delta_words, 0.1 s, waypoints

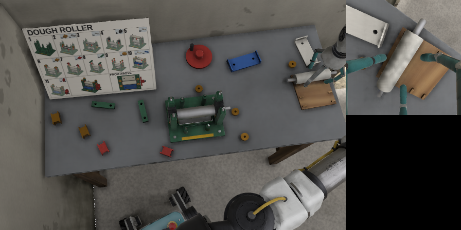R 545 1133 528, 0 100 0, 18 0 -98, 78, tips 0 -46 200, 40 23 200, -40 23 199. Base. Camera 1179, 0 95 31, 100 0 0

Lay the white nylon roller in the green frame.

R down 16 away 1 tipaway 0 close 1t500500500i500500500m500500500 B500500500
